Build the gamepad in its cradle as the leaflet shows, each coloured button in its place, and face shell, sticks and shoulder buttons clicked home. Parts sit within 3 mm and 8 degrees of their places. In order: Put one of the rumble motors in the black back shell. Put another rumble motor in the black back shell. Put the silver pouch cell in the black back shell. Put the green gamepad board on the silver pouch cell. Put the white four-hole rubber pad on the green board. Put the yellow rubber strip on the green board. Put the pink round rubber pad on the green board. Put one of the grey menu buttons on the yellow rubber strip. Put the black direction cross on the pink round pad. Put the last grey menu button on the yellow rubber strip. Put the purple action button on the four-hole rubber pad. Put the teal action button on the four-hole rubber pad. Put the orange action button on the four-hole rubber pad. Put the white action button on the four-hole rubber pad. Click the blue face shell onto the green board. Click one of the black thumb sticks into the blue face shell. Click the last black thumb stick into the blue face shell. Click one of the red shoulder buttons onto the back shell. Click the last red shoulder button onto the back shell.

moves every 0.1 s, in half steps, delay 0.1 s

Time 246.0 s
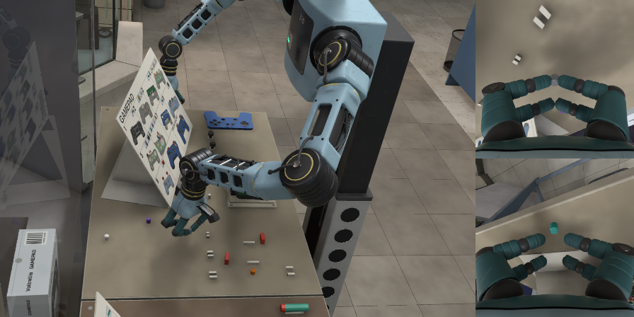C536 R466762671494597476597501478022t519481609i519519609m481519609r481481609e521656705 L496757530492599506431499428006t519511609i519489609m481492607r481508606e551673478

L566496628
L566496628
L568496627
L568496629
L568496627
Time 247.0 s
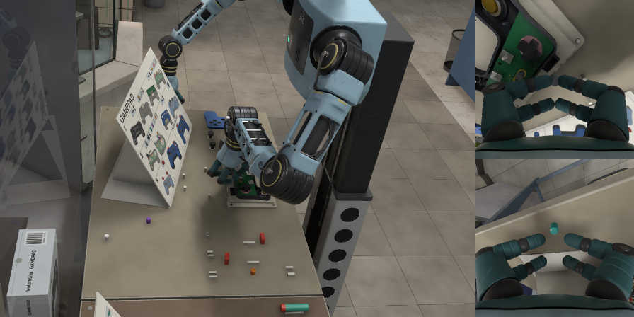C536 R466762672494597476597501478022t519481609i519519609m481519609r481481609e521656705 L522756583492599506431499428006t519511609i519489609m481492607r481508606e546695507

L535498560
L522500535
L512502515
L506508505
L504514500
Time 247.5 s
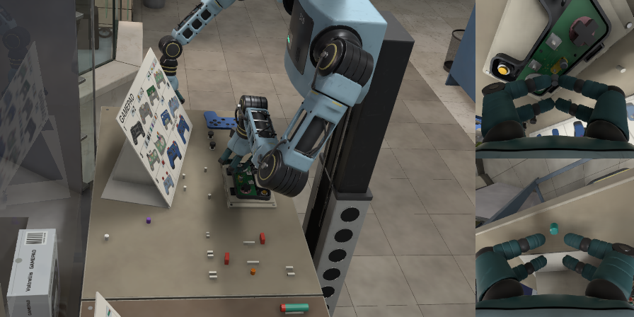C536 R466762672494597476597501478022t519481609i519519609m481519609r481481609e521656705 L528756593492599507431499428006t519511609i519489609m481492607r481508606e546697514

L502514498
L502512498
hold
hold
hold
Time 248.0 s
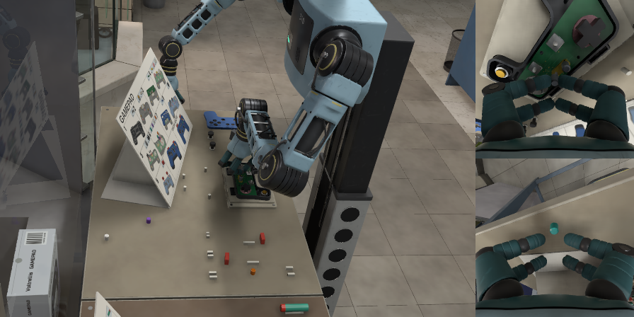C536 R466762672494597476597501478022t519481609i519519609m481519609r481481609e521656705 L528758593492599507431500428006t519511609i519489609m481492607r481508606e546698514

L502500498
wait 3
L502500496
L500502496
hold
L498504498
L500504498
L500506500
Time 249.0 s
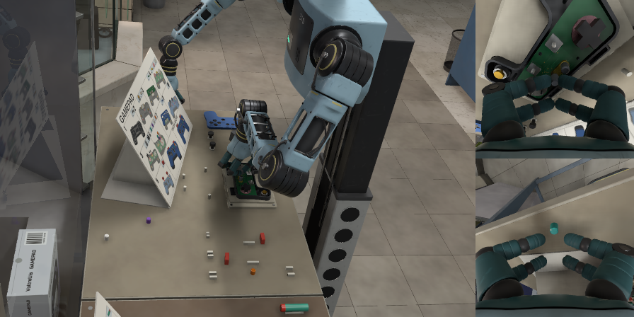C536 R466762671494597476597501478022t519481609i519519609m481519609r481481609e521656705 L528759593492599507431500428006t519511609i519489609m481492607r481508606e546697514

L500506500
L500506500
hold
hold
hold
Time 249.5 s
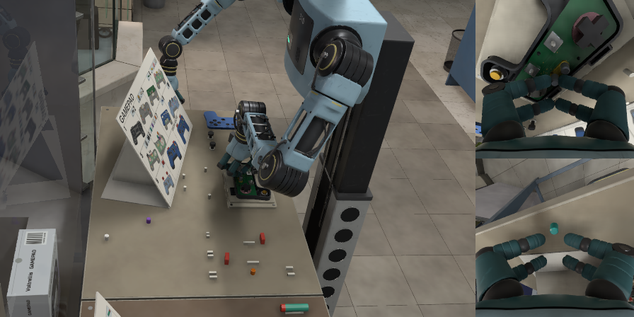C536 R466762672494597476597501478022t519481609i519519609m481519609r481481609e521656705 L527760593492599507431500428006t519511609i519489609m481492607r481508606e546698515

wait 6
L502500496
hold
hold
hold
hold
L502502498
